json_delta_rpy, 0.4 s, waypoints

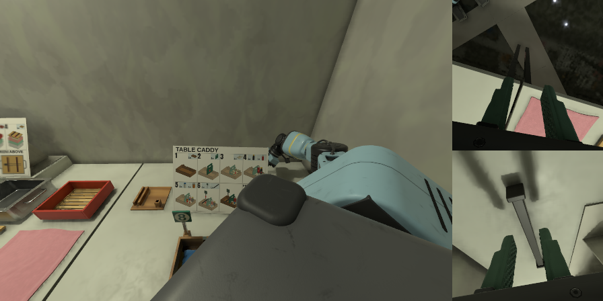R 352 -711 46, 38 32 -87, -64 76 0, 28. L 406 322 267, 0 0 -100, 69 73 0, 33. Base. Head -50 33. Camera 69 -68 612, 54 -64 -55, -77 -64 0

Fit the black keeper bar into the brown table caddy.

{"right": {"position": {"x": 9.2, "y": 6.8, "z": -25.7}, "rotation": {"roll": -0.4, "pitch": -0.3, "yaw": 0.0}, "grip": 0.28}, "left": {"position": {"x": 0.1, "y": 0.0, "z": 0.0}, "rotation": {"roll": 0.0, "pitch": 0.1, "yaw": 0.0}}, "base": {"forward": 0.0, "left": 0.1, "turn_left": 0.0}, "head": {"pan": 0.1, "tilt": 0.0}}
